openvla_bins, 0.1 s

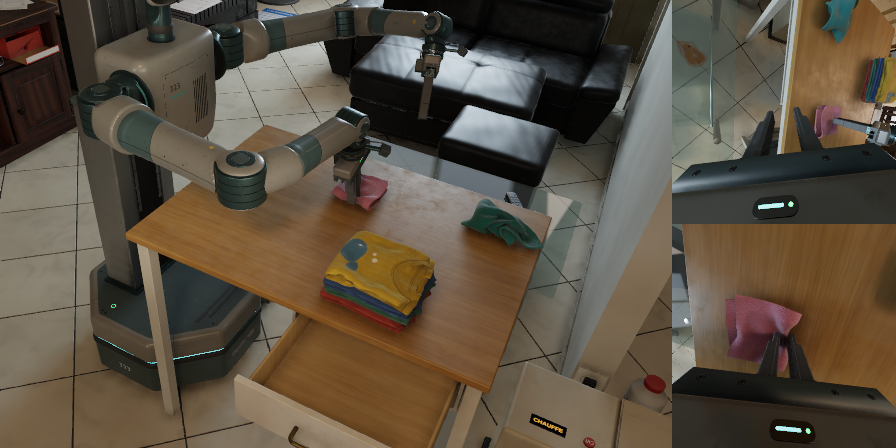R 47 -74 1628, 5 62 79, -42 73 -55, 15. L 256 -321 1790, -15 98 12, -10 10 -99, 36. Base. Camera 1728, 7 -78 -62

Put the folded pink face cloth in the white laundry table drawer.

129 127 129 128 128 128 19 128 128 128 128 128 128 72 128 128 128
